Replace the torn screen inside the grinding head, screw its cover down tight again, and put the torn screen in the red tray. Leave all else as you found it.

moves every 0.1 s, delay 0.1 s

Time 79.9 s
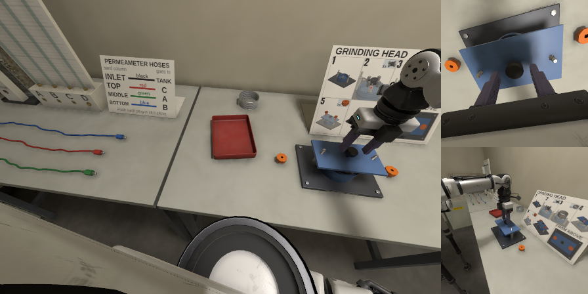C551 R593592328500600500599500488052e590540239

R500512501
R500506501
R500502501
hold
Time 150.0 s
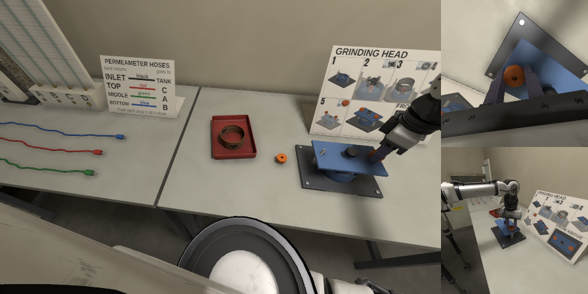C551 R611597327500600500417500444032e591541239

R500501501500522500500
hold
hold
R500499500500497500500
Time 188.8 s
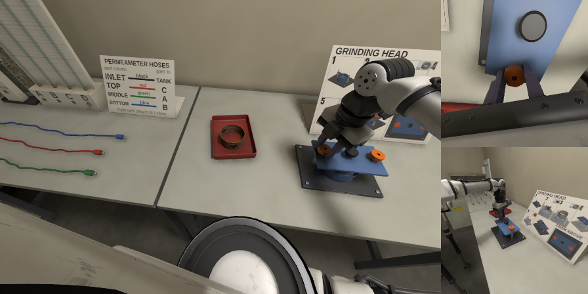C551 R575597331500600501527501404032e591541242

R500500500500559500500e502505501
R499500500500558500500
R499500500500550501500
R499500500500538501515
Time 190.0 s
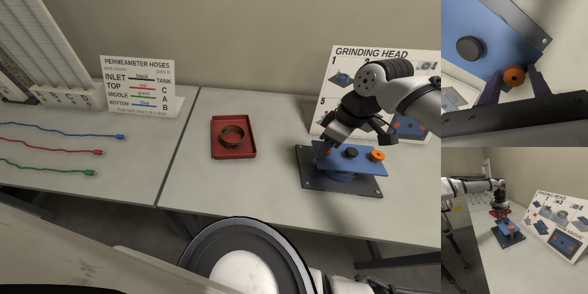C551 R575597332501600500428501430046e590539242

R499501500500456500500
R499500500500447500500
R500500500500442500500e506519504
R500500501500441500500
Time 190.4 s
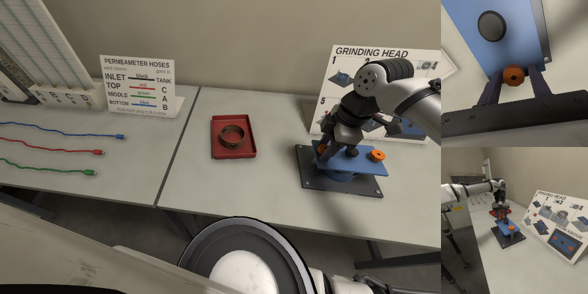C551 R575597331500600501486501401046e592545242

R500500500500441500500e505517503
R501501500499441500500
R501500500500441499500e504516503
R500500500500441500500e500500500
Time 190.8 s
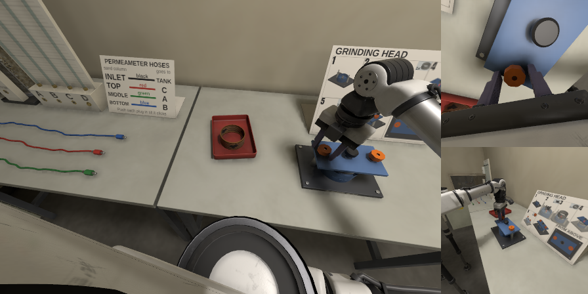C551 R575597331500600500566500425046e595553244

R500500499500442500500e499496499
R500500500500442500500e501504500
R500500500500441500500e499497500
R501500500500441499500e499497501
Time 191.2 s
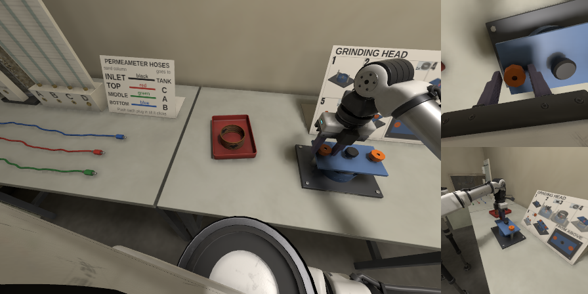C551 R575597330499600501600501500046e595554244

R500499500500441499500e501504501
R500500500500441500500e500499500
R500500500500441500500e500499500
R500500500500441500500e499496500
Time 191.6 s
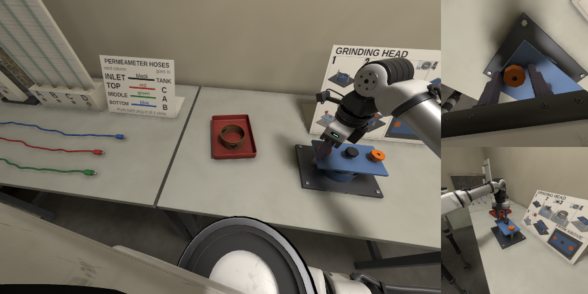C551 R576597331500600500565500576046e595554244

R500501500500441500500e499497500
R500500500500441500500
R500500500500441500500e500500500
R500500500500441500500e499496499
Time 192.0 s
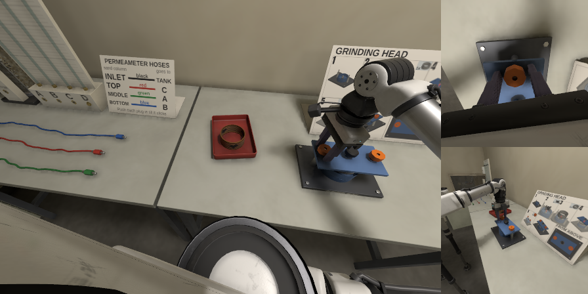C551 R576597331499600500485500599046e595554244

R500499500500442500500e501503500
R500500500500443500500e500499499
R500500500500451500500e499495498
R500500499500462500460
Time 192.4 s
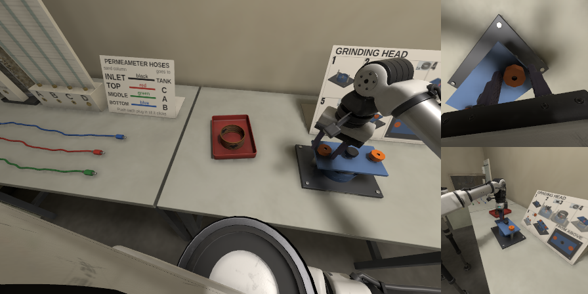C551 R576597331500600499417500556046e595554244

R500500500500478500460
R500500501500492500460e500500500
hold
R500500500500500500461
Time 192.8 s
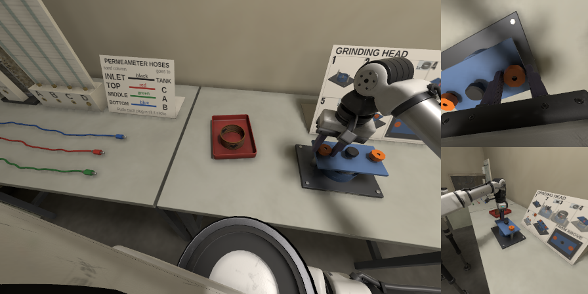C551 R576597332500600499405500531033e595554244

hold
hold
hold
R500500500500515500500
R499500500500531500500e498491497
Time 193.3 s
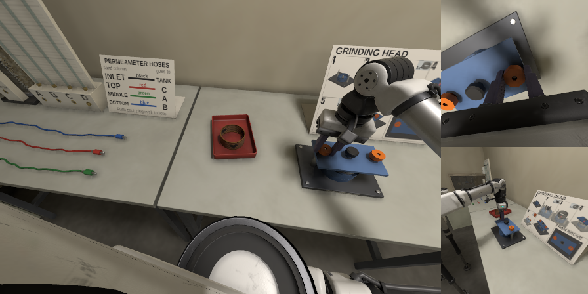C551 R576597332500600499406500533032e595553244

R499500500500546500500
R499500500500555500500e496484496
R499500500500559500500e494479496
R499500500500560500500
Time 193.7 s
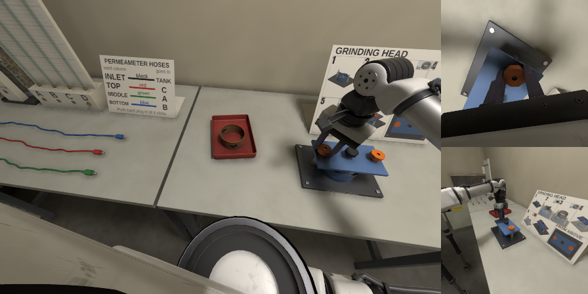C551 R576597331500600499458500591032e593546243

R499500500500561500500e493479497
R499500500500561500500e496488498
R499500500500560500500e498495499
R500500500500560500500e501502500
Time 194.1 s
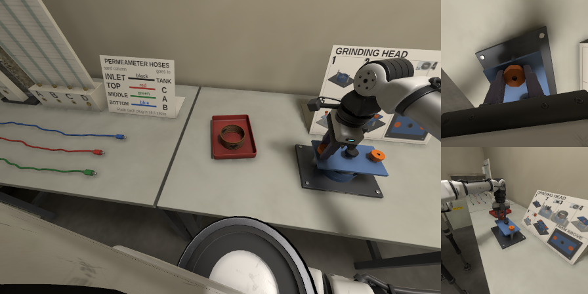C551 R576597331499600500544500590032e591541242

R500500500500560500500e501502500
R499500500500561500500
R499500501500561500500e500500501
R499499501500560500500e500501501
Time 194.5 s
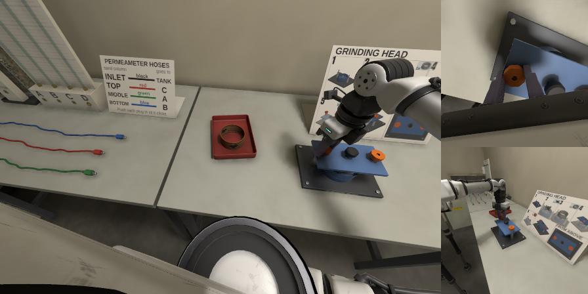C551 R575597331500600500594500534032e591541242

R500499501500560500500e501503501
R500499501500561500500
R500499501500561500500e501501501
R500499501500561500500
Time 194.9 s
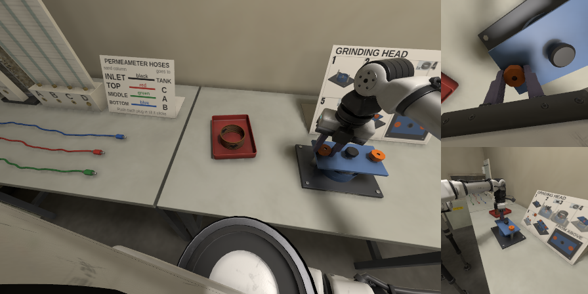C551 R575597331500600500580500440032e591541242

R500499501500560500500e501503501
R500499500500559500500
R499499500500551500500e498496500
R499499500500542500500e501503501
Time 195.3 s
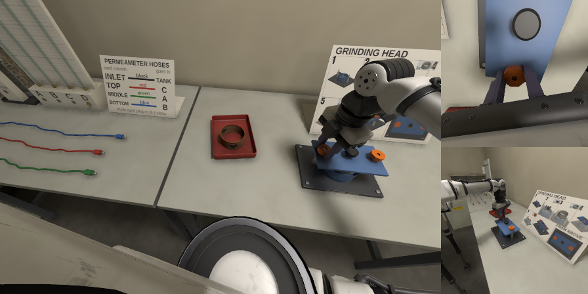C551 R575597331500600500518500402032e591541242

R499499500500536500500
R499499500500534500500
R499500500500532500500e499498501
R500500500500530500500e503508502
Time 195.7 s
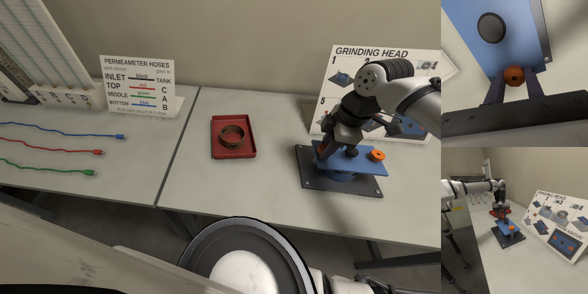C551 R575597331500600500468500405032e591540242

R500500500500528500500
R501499500500525500500
R500499500500522500500
R500500500500518500500
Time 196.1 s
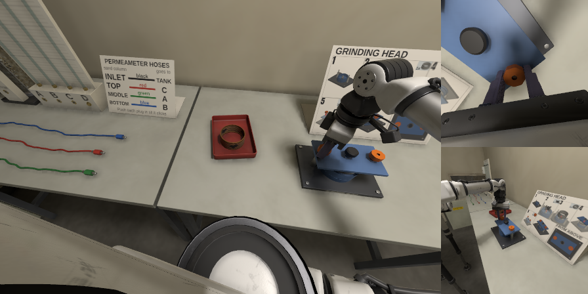C551 R575597332500600500436500423032e591542242

R500500499500511500500
hold
hold
R500500499500502500518
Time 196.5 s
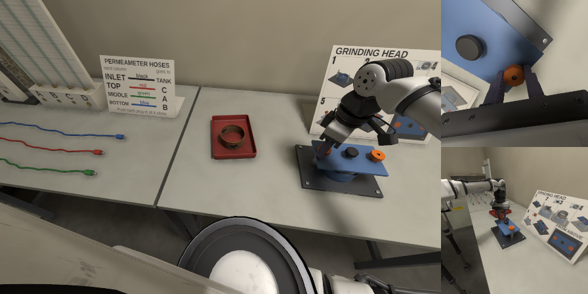C551 R575597332500600500427500431032e591540242

hold
hold
hold
hold
hold
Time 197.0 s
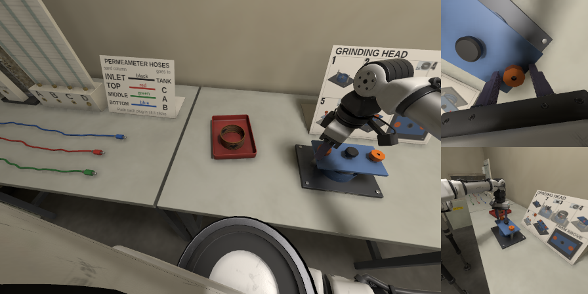C551 R575597331500600500427500432050e591540242

hold
hold
R501494500
R501486501500500500530
R500474501
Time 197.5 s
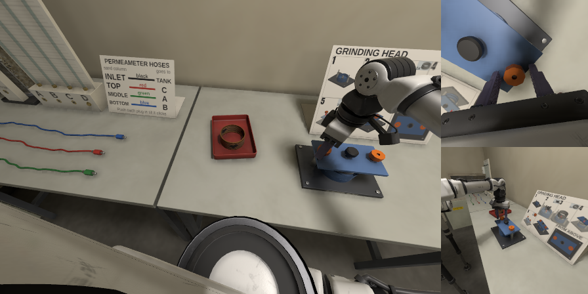C551 R575595331500600500426500432050e591540242

R499464502
R496455499e496489504
R491453494e497493503
R483459483e497496493
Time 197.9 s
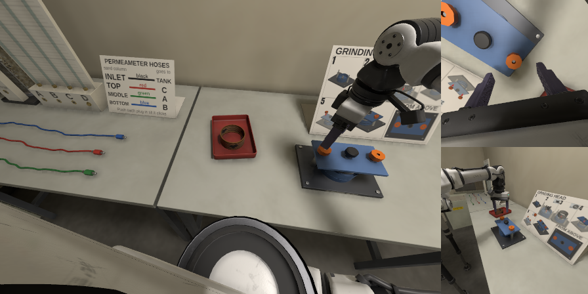C551 R574579331500600500426501432080e589536243

R476467473e496497485
R473474468e494495480
R473479470e496499484
R480486478e498502490
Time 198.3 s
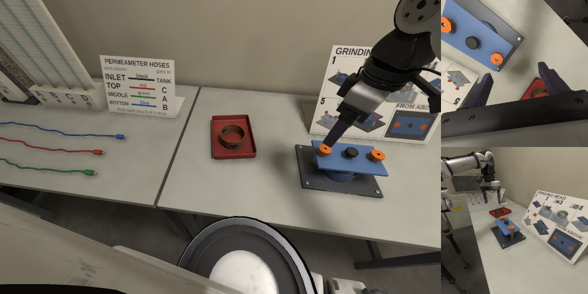C551 R565566320501600501426501432080e587534237

R488492486
R494497493
hold
hold
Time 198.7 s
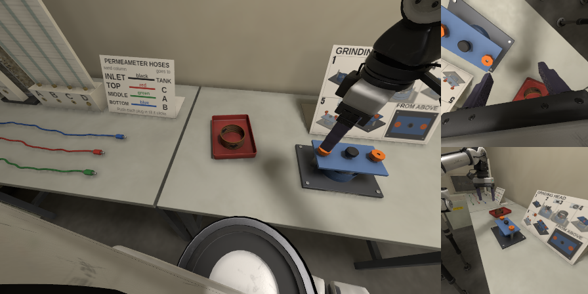C551 R560562315501600501426501432080e587534233

hold
hold
hold
hold
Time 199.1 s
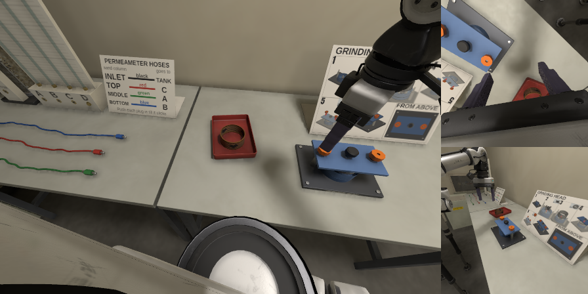C551 R560562315500600500426500432080e587534233

hold
hold
hold
hold
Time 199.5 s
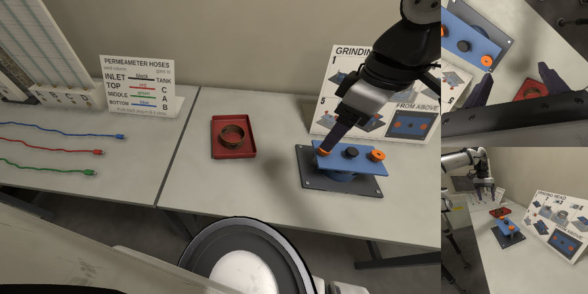C551 R560562315500600500426500432080e587534233

done
